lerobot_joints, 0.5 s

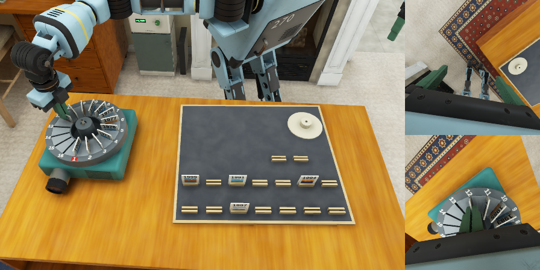R joints 108 127 -90 68 -86 88 -89, 6 -814 130, -1 0 -100, -49 87 1, 2. L joints 124 37 -75 113 108 -106 80, 407 145 284, 0 0 -100, 0 -100 0, 110. Torso joints 439. Base. Camera 736 -804 818, -50 34 -80, 56 83 0
{"right_j1.pos": 108.2, "right_j2.pos": 127.2, "right_j3.pos": -89.9, "right_j4.pos": 67.9, "right_j5.pos": -86.3, "right_j6.pos": 88.0, "right_j7.pos": -88.7, "right_grip.pos": 2, "left_j1.pos": 124.4, "left_j2.pos": 36.9, "left_j3.pos": -74.7, "left_j4.pos": 113.5, "left_j5.pos": 107.8, "left_j6.pos": -106.2, "left_j7.pos": 80.4, "left_grip.pos": 100, "t1.pos": 438.5, "forward.pos": 0.0, "left.pos": 0.0, "turn_left.pos": 0.0}

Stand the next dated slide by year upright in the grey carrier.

{"right_j1.pos": 108.5, "right_j2.pos": 127.3, "right_j3.pos": -90.6, "right_j4.pos": 68.2, "right_j5.pos": -86.2, "right_j6.pos": 87.5, "right_j7.pos": -88.6, "right_grip.pos": 0, "left_j1.pos": 124.4, "left_j2.pos": 36.9, "left_j3.pos": -74.7, "left_j4.pos": 113.5, "left_j5.pos": 107.8, "left_j6.pos": -106.2, "left_j7.pos": 80.4, "left_grip.pos": 100, "t1.pos": 438.5, "forward.pos": -0.1, "left.pos": -0.1, "turn_left.pos": 0.0}
